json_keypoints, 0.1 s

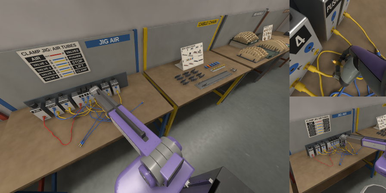R 797 19 29, 31 46 -83, -17 -83 -53, 0, tips 18 37 102, 19 59 105, 7 32 70, -8 29 64, -17 31 56. Base. Camera 17 119 838, 51 -45 -73, -66 -75 0
{"arm": {"points": [759.5, -36.9, 129.0, 798.7, 26.8, 34.6, 795.3, 10.2, 24.1], "thumb": [17.9, 37.4, 102.4], "index": [19.1, 59.1, 104.9], "middle": [6.8, 32.4, 69.6], "ring": [-7.7, 28.5, 63.7], "little": [-17.4, 30.6, 56.3]}, "base": [0.0, 0.0, 0.000]}

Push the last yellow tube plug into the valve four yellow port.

{"arm": {"points": [759.5, -36.8, 128.9, 798.6, 26.9, 34.6, 795.3, 10.3, 24.1], "thumb": [19.5, 51.1, 92.8], "index": [22.2, 41.9, 93.6], "middle": [6.7, 32.0, 70.3], "ring": [-8.0, 28.8, 63.1], "little": [-16.9, 30.6, 56.8]}, "base": [-0.1, -0.1, 0.000]}
